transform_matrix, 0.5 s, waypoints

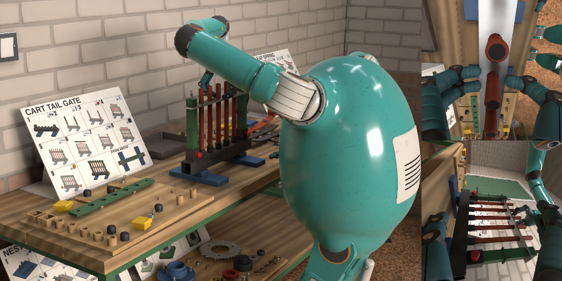R 287 -174 961, 23 95 21, -23 -16 96, 126, tips 0 -75 146, 12 74 147, -12 74 147. L 440 -27 1099, 0 0 -100, -100 -2 0, 31, tips 0 26 130, 12 -22 132, -12 -22 131. Base. Camera -721 1568 1523, 58 -77 -28, -80 -60 -1
right matrix: -0.944 -0.235 0.231 0.287 0.270 -0.155 0.950 -0.174 -0.187 0.960 0.210 0.961; gripper: 0.126; thumb: 0.000 -0.075 0.146; index: 0.012 0.074 0.147; middle: -0.012 0.074 0.147
left matrix: 0.023 -1.000 0.002 0.440 -1.000 -0.023 -0.004 -0.027 0.004 -0.002 -1.000 1.099; gripper: 0.031; thumb: 0.000 0.026 0.130; index: 0.012 -0.022 0.132; middle: -0.012 -0.022 0.131
base: 0.000 0.000 0.000

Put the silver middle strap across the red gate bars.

right matrix: -0.944 -0.235 0.231 0.287 0.271 -0.155 0.950 -0.174 -0.187 0.960 0.210 0.962
left matrix: 0.024 -1.000 0.002 0.440 -1.000 -0.024 -0.004 -0.027 0.004 -0.001 -1.000 1.087; gripper: 0.016; thumb: 0.000 0.016 0.124; index: 0.012 -0.013 0.127; middle: -0.012 -0.013 0.128
